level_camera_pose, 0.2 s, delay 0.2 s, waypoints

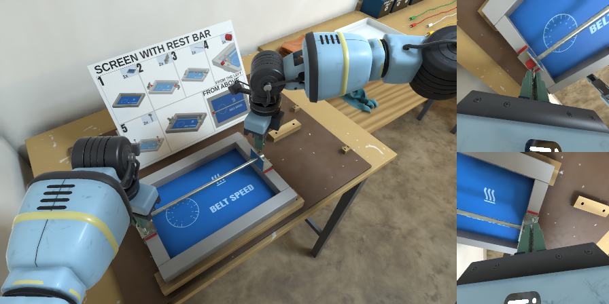R 73 548 484, 0 100 0, 46 0 89, 4. L -195 548 271, 0 100 0, 96 0 -29, 5. Base. Camera 1532, -1 77 64, 100 2 0
R518637371500600500546500589004 L451637318500600500596500471005 B500500500

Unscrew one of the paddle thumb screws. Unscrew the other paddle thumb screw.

R518637371500600500530500595000 L451637318500600500599500487000
